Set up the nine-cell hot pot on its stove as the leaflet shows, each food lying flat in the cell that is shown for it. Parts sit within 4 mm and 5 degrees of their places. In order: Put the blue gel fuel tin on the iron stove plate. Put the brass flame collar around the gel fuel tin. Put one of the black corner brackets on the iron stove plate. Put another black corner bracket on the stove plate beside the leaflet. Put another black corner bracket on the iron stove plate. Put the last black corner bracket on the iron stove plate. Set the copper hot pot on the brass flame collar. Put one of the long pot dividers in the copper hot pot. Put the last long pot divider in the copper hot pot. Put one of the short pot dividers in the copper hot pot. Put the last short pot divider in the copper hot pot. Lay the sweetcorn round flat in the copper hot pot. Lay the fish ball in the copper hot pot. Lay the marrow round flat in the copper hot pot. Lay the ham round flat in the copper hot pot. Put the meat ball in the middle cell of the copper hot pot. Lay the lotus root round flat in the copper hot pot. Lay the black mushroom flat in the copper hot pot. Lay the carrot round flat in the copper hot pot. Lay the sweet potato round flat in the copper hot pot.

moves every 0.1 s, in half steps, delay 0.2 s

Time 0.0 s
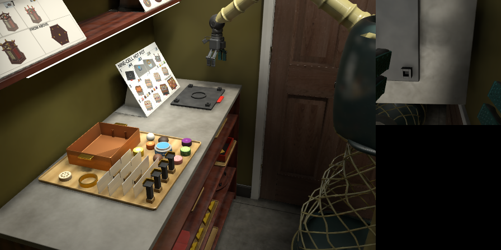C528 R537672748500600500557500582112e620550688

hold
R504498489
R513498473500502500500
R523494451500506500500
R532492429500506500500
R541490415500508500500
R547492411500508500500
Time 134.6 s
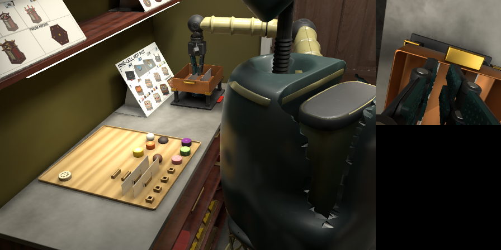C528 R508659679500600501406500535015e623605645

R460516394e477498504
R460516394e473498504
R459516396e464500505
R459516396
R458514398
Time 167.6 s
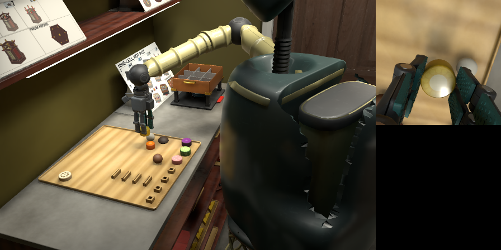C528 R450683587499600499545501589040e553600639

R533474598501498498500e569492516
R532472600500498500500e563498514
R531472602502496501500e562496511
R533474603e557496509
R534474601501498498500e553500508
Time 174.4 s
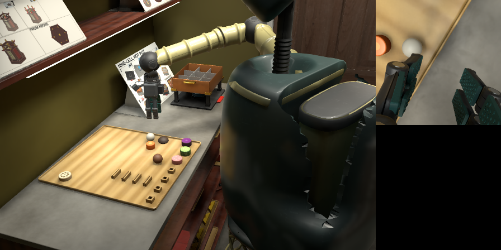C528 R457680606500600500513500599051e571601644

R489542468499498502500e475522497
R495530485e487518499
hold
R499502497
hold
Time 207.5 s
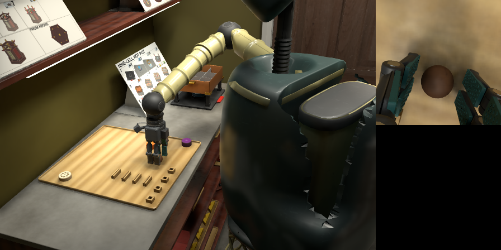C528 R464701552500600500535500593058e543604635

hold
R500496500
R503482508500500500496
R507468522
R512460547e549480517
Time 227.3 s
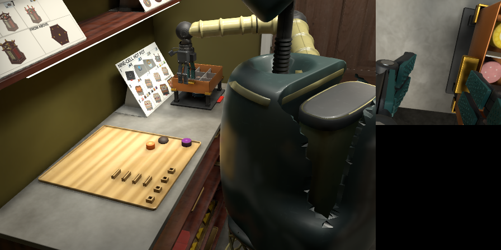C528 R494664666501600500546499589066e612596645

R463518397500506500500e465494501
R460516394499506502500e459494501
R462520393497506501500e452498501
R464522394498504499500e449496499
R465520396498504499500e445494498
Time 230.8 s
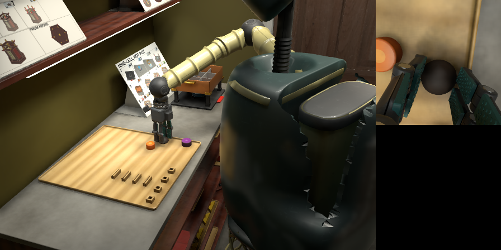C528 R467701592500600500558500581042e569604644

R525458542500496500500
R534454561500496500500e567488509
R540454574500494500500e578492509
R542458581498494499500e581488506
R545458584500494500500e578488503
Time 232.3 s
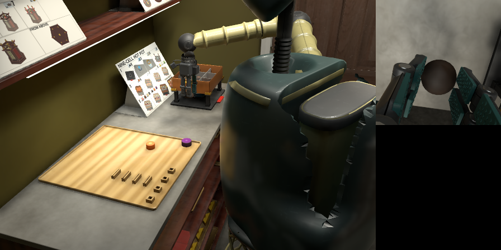C528 R498670649500600499545501589042e618597644

R545460584501494498500e531498493
R544464579502494501500e526496493
R542472574503494499500e524500494
R539488566501494498500e516506498
R531506557501496498500e513510499
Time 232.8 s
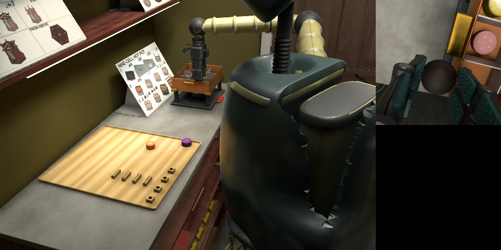C528 R511659672500600499539501592042e628596642

R522522538
R511528517502498501500
R502516505
R498504499
hold
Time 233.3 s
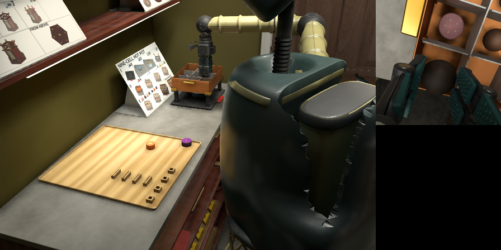C528 R519661685500600499536501593042e631599642

hold
R498512499
R498530499501500498500
R499542497
R499546497
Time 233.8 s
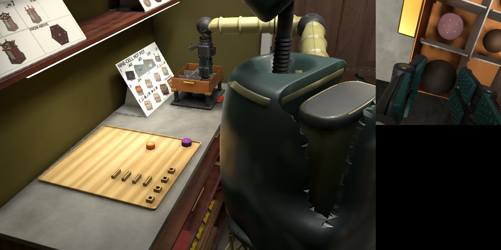C528 R519663686500600500536500593042e631599642

R500544500e499518504
R500536500e501518503
R498524499e499510502
R499514497500500500503e502508501
hold
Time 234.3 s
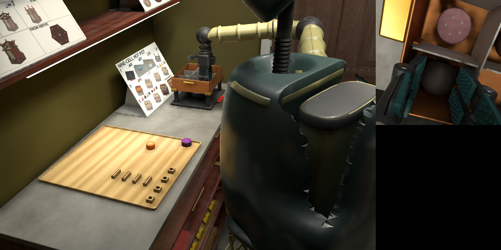C528 R518676686501600500536500593042e630603643

R501498498500500500506
R499482497
R499464497
R500440496
R500430494
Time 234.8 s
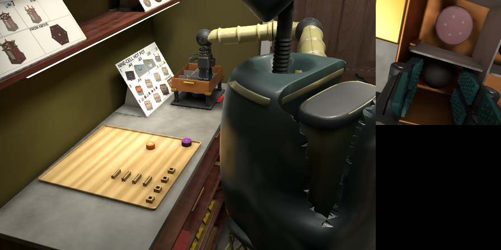C528 R518676686501600499536500593046e630604643

R493440484e501484496
R481452471
R467474446
R454492424
R447506415e474494505
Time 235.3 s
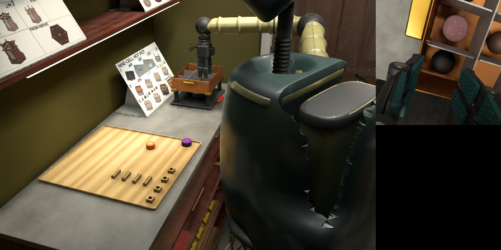C528 R517661683500600500536500593049e630598642

R445514414500500500507e469500507
R448524413e463498507
R446524413e457494507
R447522411e455494506
R447520411e455494506
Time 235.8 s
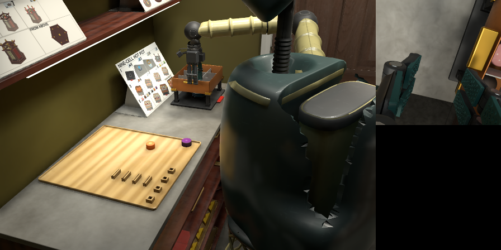C528 R503663660501600500536499593056e622596643

R447524409e448496506
R449528411e442498505
R449528411e438498504
R448526413e437498503
R448526413e431500501
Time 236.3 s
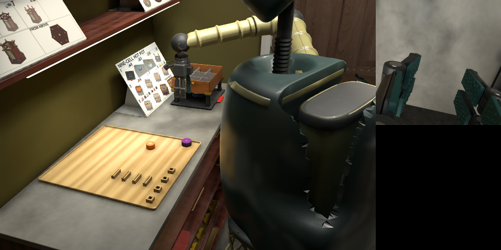C528 R489670636501600500536499593056e607594645

R447526415e430498498
R446526413e424500496
R446524413e425500494
R447524411e420502490
R448524413e417504487
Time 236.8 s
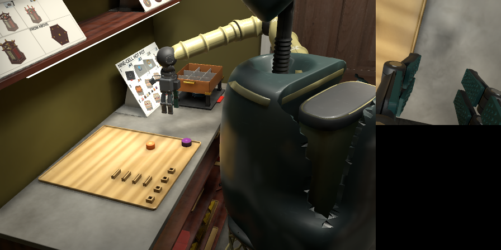C528 R474677612501600500536499593056e587593645

R449526416e420506486
R451530421e422510485
R458538430e427514483
R465544441e436518484
R476540463e462522494
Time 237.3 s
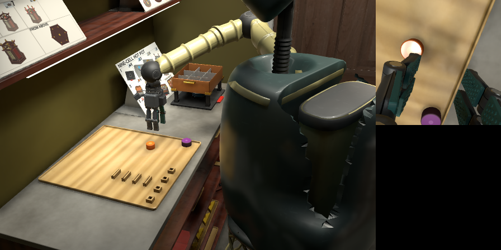C528 R459686587501600500536499593056e559595640

R490532481
R498520493
R499506497499500502500
hold
hold
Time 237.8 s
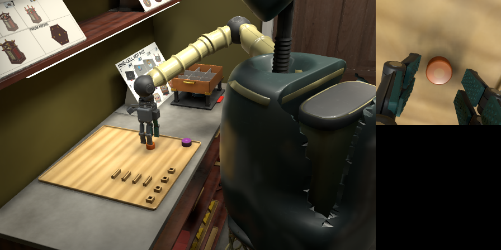C528 R455694580501600500536500593056e552599638

hold
hold
R502500501
R501500503
hold
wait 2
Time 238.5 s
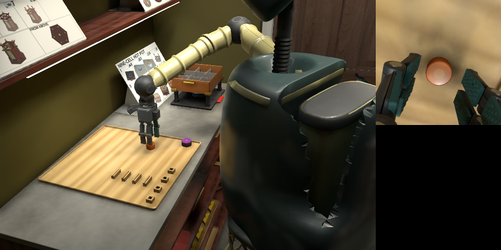C528 R455694580500600500536500593056e553599638

R501512498
R501524498500498500500
R500530500
R500528500e496516500
R500518500e497516501
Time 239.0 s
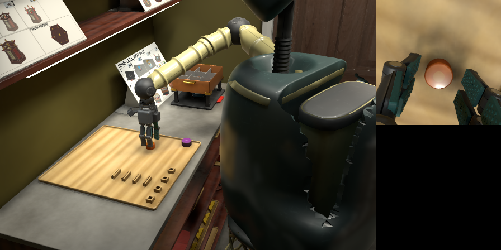C528 R455698580500600500535500594055e552600638

R497508501
R497502501
hold
R500500500500500500476
hold
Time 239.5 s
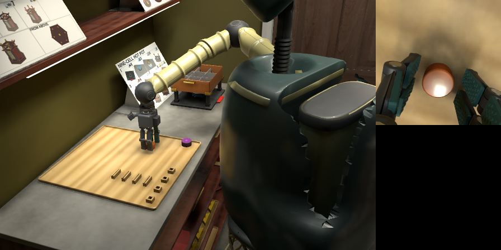C528 R454701580500600500535500594056e551603639

hold
hold
R500496500
R504482506
R509466514500500500496
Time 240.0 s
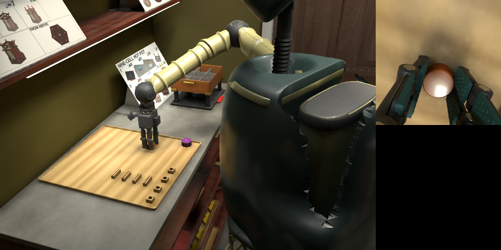C528 R454701580500600500535500594035e552603639

R520452536e543476510
R532448555e563478516
R540456569e573482517
R544466575e579488518
R544470579e580492516
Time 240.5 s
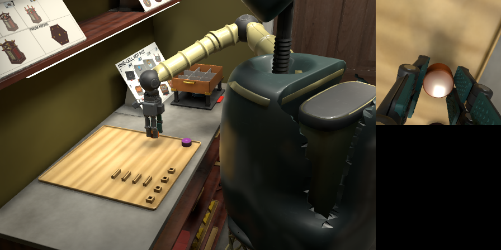C528 R460690590500600500535500594034e561598641

R546468586e580494514
R549468590e584492511
R550470586e579494507
R550468586e578494504
R550466588e572496502
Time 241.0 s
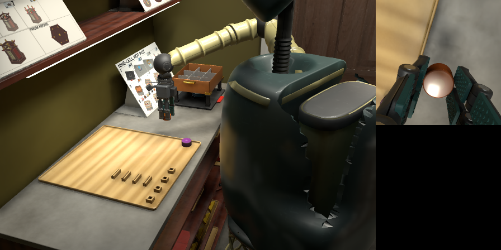C528 R473682613500600499535501594034e584596645

R550468588e568500501
R548470585e563500499
R548470587e563500497
R550468586e558498495
R551466584e552500494
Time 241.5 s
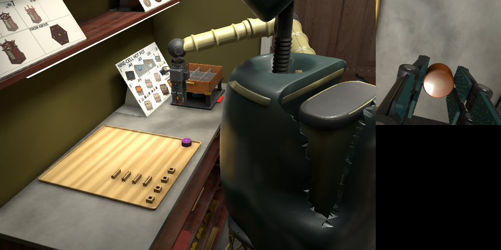C528 R487673638500600499535501594034e604595645

R550466582e550500494
R547466583e543500493
R545468582e539500494
R547466585e534500494
R547464585e528498494
